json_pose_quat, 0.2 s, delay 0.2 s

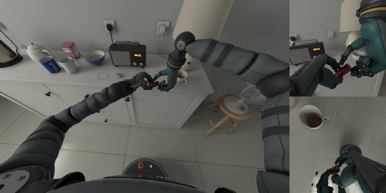R 490 -30 114, 20 70 -69, -26 -64 -72, 35, tips 15 22 124, 24 72 126, 6 72 125, -10 40 65, -22 39 59. L 499 5 89, 27 -57 -77, -95 -2 -32, 16, tips 15 -31 124, 23 -62 126, 6 -61 125, -10 -43 56, -22 -41 51. Camera 130 7 467, 61 5 -79, 8 -100 0
{"right": {"position": [0.490, -0.030, 0.114], "rotation": [0.393, -0.905, 0.160, -0.040], "gripper": 0.035, "thumb": [0.015, 0.022, 0.124], "index": [0.024, 0.072, 0.126], "middle": [0.006, 0.072, 0.125], "ring": [-0.010, 0.040, 0.065], "little": [-0.022, 0.039, 0.059]}, "left": {"position": [0.499, 0.005, 0.089], "rotation": [0.101, 0.637, -0.693, 0.322], "gripper": 0.016, "thumb": [0.015, -0.031, 0.124], "index": [0.023, -0.062, 0.126], "middle": [0.006, -0.061, 0.125], "ring": [-0.010, -0.043, 0.056], "little": [-0.022, -0.041, 0.051]}}

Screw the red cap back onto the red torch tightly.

{"right": {"position": [0.488, -0.030, 0.114], "rotation": [0.337, -0.886, -0.243, -0.207], "ring": [-0.010, 0.040, 0.066], "little": [-0.021, 0.040, 0.059]}, "left": {"position": [0.501, 0.003, 0.089], "rotation": [0.219, 0.579, -0.764, 0.182], "gripper": 0.001, "thumb": [0.018, -0.053, 0.116], "index": [0.022, -0.050, 0.122], "middle": [0.006, -0.052, 0.121], "ring": [-0.010, -0.044, 0.056], "little": [-0.021, -0.041, 0.051]}}
